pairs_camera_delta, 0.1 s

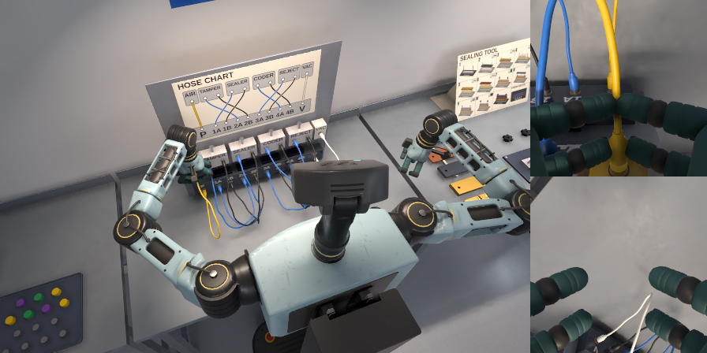R 480 -32 1121, -10 56 82, -36 75 -55, 40, tips 19 -28 112, 19 28 113, -19 28 112, -19 -28 112. L -241 12 1148, 2 59 81, -96 25 -15, 0, tips 19 6 108, 19 -8 108, -19 -12 107, -19 12 108. Base. Camera 1115, -4 -60 -80

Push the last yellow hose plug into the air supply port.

R: position x=+0 y=+0 z=+1 rotation rx=-0.1 ry=+0.1 rz=-0.1 grip=-1 thumb thumb_x=+0 thumb_y=+0 thumb_z=+0 index index_x=+0 index_y=+0 index_z=-1 middle middle_x=+0 middle_y=+1 middle_z=+0 ring ring_x=+0 ring_y=+0 ring_z=+0 | L: position x=-4 y=-9 z=+6 rotation rx=+0.1 ry=-0.1 rz=+0.0 thumb thumb_x=+0 thumb_y=-8 thumb_z=-6 index index_x=+0 index_y=+11 index_z=-8 middle middle_x=+0 middle_y=+11 middle_z=-7 ring ring_x=+0 ring_y=-12 ring_z=-9 | base forward=+0 left=+0 turn_left=+0.0
